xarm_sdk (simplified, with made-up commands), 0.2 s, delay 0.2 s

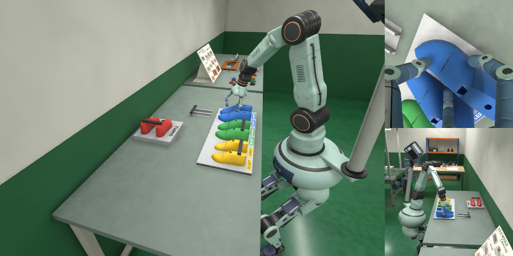R 126 -390 61, 17 -13 -98, -81 55 -22, 66, tips 0 -39 146, 37 19 147, -37 20 147. Base. Camera 695 571 598, -25 -81 -54, -95 30 -1
arm.set_servo_cartesian([126.3, -390.0, 60.9, -167.5, -0.6, -124.1])
arm.set_gripper_position(394)
arm.move_thumb(0.0, -38.6, 146.3)
arm.move_index(37.2, 19.4, 146.8)
arm.move_middle(-37.3, 19.9, 146.7)
base.move(0.0, 0.0, 0.0)

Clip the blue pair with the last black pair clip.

arm.set_servo_cartesian([126.3, -390.1, 68.9, -167.5, -0.6, -124.1])
arm.set_gripper_position(395)
arm.move_thumb(0.0, -40.9, 146.4)
arm.move_index(35.6, 20.1, 146.8)
arm.move_middle(-36.6, 20.4, 146.7)
base.move(0.2, 0.1, 0.0)
